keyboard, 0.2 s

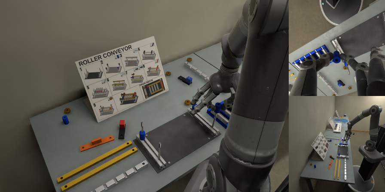R 289 662 661, 0 100 1, -100 0 -2, 17, tips 0 -22 175, 30 108 170, 0 19 178, -30 95 176. Base. Camera 1635, -1 67 74, 100 1 0

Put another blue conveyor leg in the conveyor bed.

> f3 x15
